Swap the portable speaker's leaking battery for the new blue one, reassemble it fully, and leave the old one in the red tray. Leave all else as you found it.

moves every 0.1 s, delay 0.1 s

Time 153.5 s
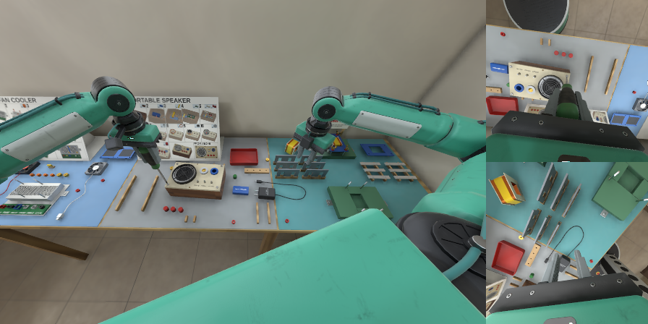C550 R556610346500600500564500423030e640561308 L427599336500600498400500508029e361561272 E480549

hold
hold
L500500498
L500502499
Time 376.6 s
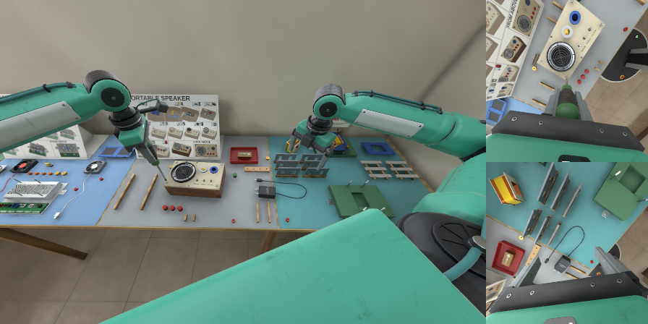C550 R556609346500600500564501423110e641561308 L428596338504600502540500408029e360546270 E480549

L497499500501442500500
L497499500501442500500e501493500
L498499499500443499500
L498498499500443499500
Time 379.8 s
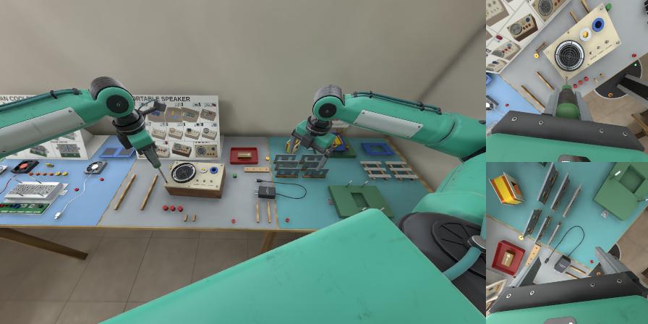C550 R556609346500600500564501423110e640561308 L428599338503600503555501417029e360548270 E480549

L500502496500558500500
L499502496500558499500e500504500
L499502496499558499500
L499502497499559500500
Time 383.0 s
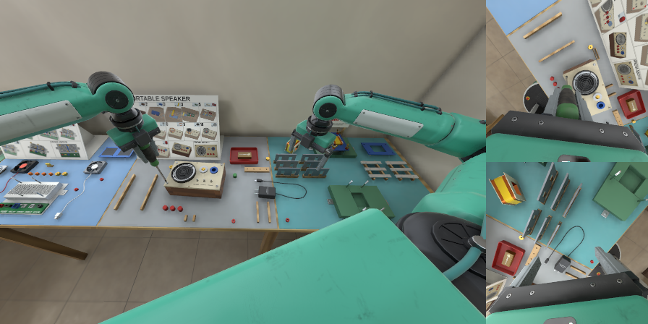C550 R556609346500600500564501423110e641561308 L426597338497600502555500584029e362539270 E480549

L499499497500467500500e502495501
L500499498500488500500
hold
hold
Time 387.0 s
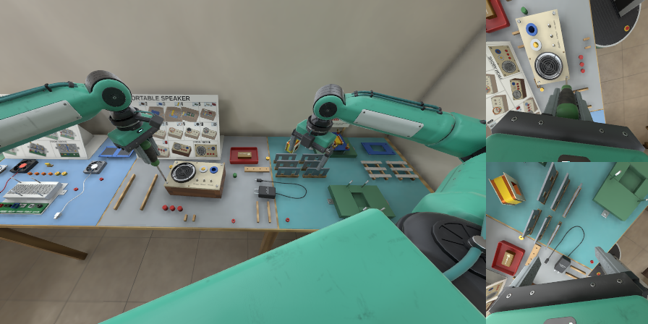C550 R556609346500600500564501423110e641561308 L428596337504600499467501406029e361546270 E480549

L499499502500443500500
L499499501500442500500
L499499501501442500500e501494500
L498499501501442500500
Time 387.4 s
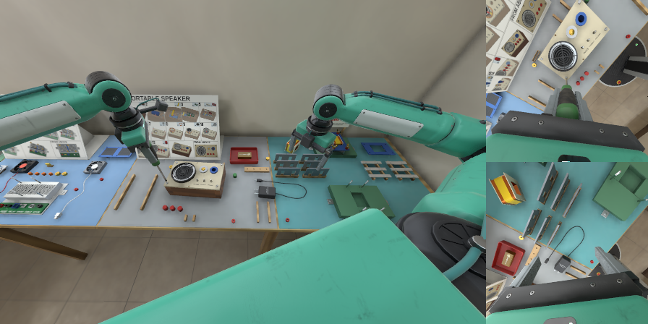C550 R556609346500600500564501423110e641561308 L428596338504600502550500413029e360544270 E480549

L498499500500443500500
L497499499500443499500e502494501
L497499499501442499500
L497498499501442500500
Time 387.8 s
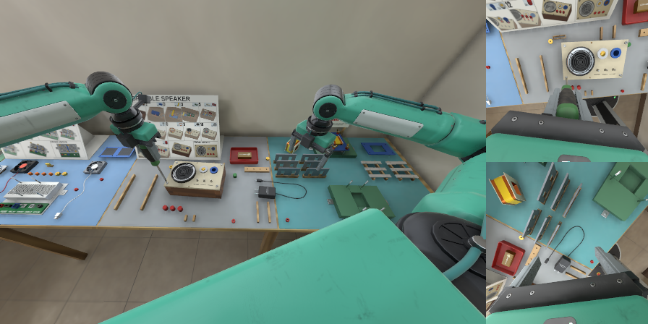C550 R556609346500600500564501423110e641561308 L427596339501600504598500481029e361541269 E480549

L497500498500442500500e503494502
L497499498500443499500
L498499497500443499500e502494501
L498500496500442500500
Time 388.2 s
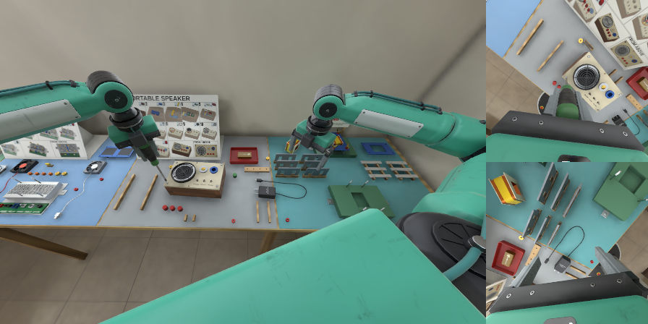C550 R556609346500600500564501423110e641561308 L426596338498600503572500570029e362538269 E480549

L498500497501442500500e503493502
L498500497501447500500
L499499497500466500500
L500499498500488500500
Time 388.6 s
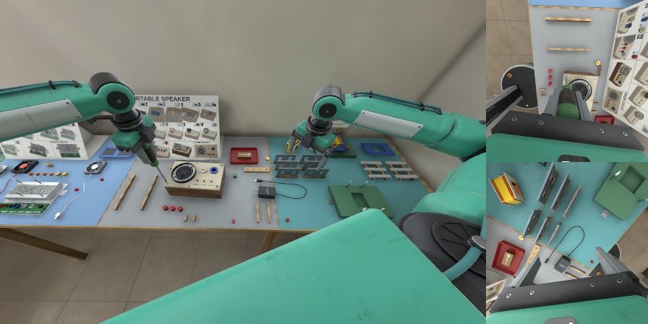C550 R556609346500600500564501423110e641561308 L426597337496600501511500599029e362536270 E480549

hold
hold
L500505498
L500510498500504500500
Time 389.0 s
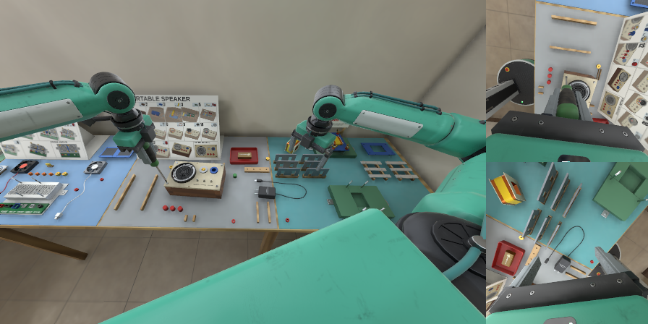C550 R556609346500600500564501423110e641561308 L426597337496600501506500600029e362536270 E480549

L499507500500523500500
L500502501500545500500e499505500
L500502501500556500500
L501502501500559500500
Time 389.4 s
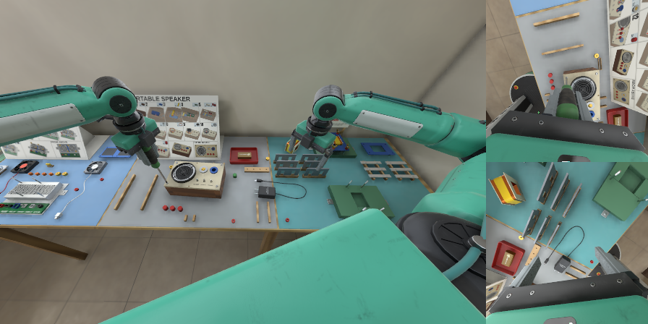C550 R556609346500600500564501423110e641561308 L426599338496600502548500588029e362538270 E480549

L501502501500559500500e498508500
L502502500500559500500
L502502500500559499500e499506500
L502502499500559499500
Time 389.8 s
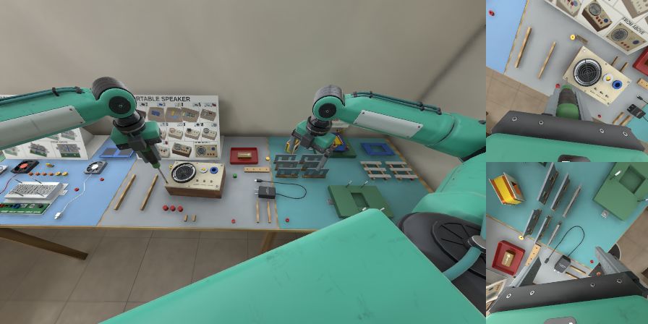C550 R556609346500600500564501423110e641561308 L427599339499600504600501509029e361541270 E480549

L502502499500558499500
L502502498500559499500
L502502498500558499500e499506500
L502502497500558499500
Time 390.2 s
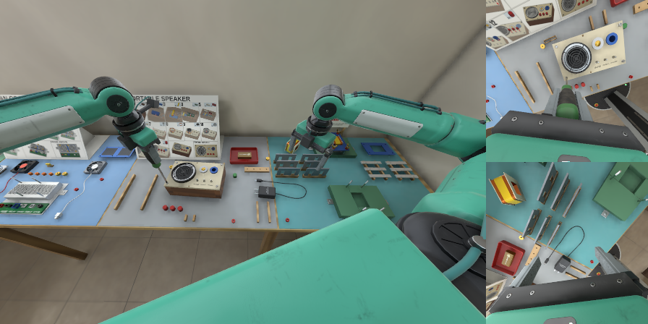C550 R556609346500600500564501423110e641561308 L428599338502600503572500430029e361543270 E480549

L502502497500559499500
L501502496500558499500e500507501
L500502496500558499500e500506501
L500502496500559499500e500506501
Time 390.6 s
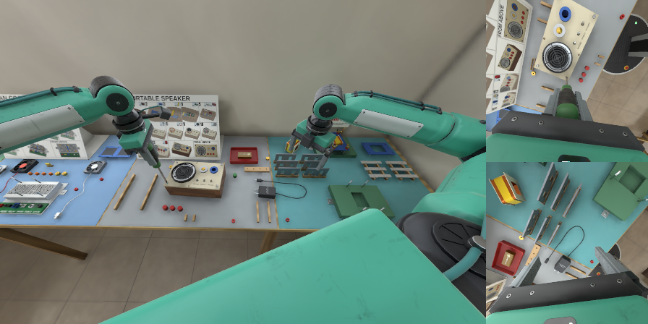C550 R556609346500600500564501423110e641561308 L428599337503600500504500400029e361545270 E480549

L499502496500559499500
L499502497499559499500
L498502497499558499500e501508503
L498502497500559499500
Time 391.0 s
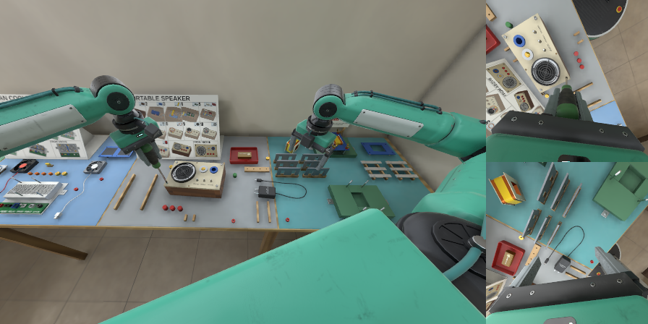C550 R556609346500600500564501423110e641561308 L428599337502600497426500432029e361547271 E480549

L497502497500558499500e500503500
L497501498500554499500
L498496499500534500500
L500491499500508500500
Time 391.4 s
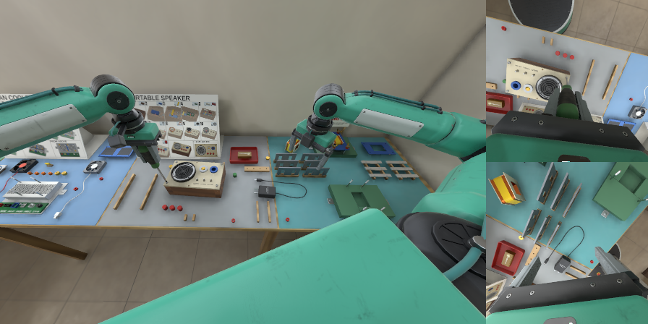C550 R556608346500600500564501423110e640561308 L427598336500600497400500505029e361548271 E480549

L501490498500477500500
L502494498500454500500e500496500
L502498499500444499500e499494498
L501499500501443500500
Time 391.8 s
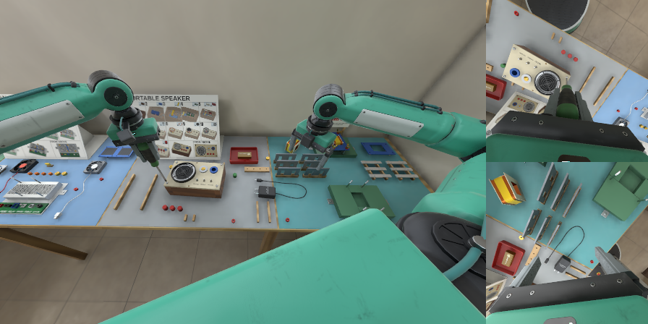C550 R556609346500600501564501423110e641561308 L428596336502600497411501454029e361546271 E480549

L501500500501443500500
L501499501500443500500e500497500
L500499501500442499500
L500499501500442500500e500494499
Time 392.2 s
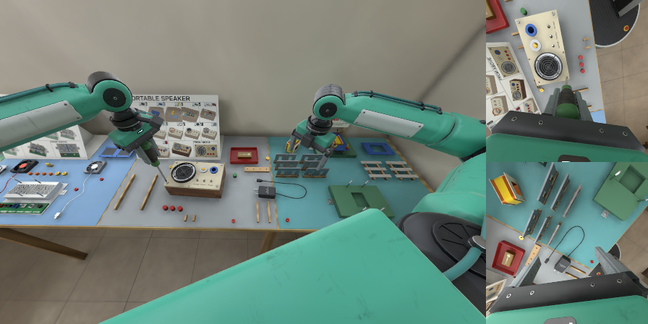C550 R556609346500600500564501423110e641561308 L428597337504600499477500403029e360545270 E480549

L500500501500443500500
L499498501501442500500e501494500
L498498501501442500500
L498499501500443500500e501493500
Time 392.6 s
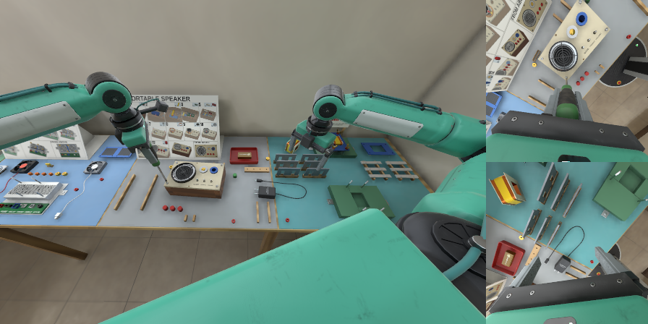C550 R556609346500600500564501423110e641561308 L428597338503600503550501413029e360543269 E480549

L498500500500443499500
L498498500501443499500e502492500
L497499499500443500500
L497499499500443500500
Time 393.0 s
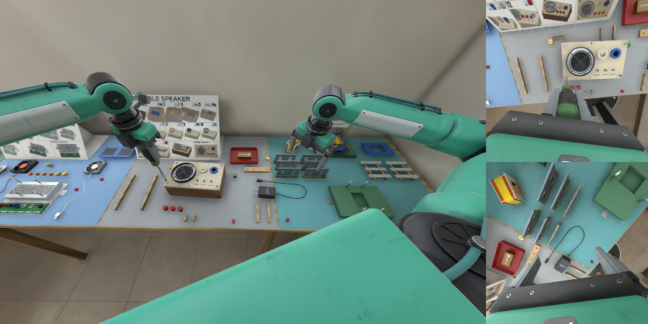C550 R556609346500600500564501423110e641561308 L428596338501600504598500481029e361540269 E480549

L497499498500442500500e502494501
L497499498501442500500
L498499497501442500500e503491501
L498500497500443499500
